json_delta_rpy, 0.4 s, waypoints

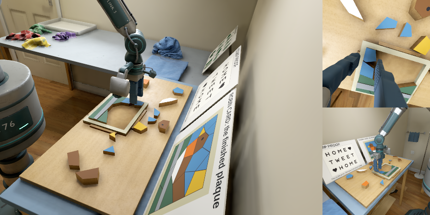R 425 369 65, 0 0 -100, 25 -97 0, 42. Camera 887 -199 554, -41 71 -58, 83 55 9

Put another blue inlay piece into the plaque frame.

{"arm": {"position": {"x": 0.8, "y": 1.5, "z": 19.9}, "rotation": {"roll": 0.0, "pitch": 0.0, "yaw": -2.4}}}
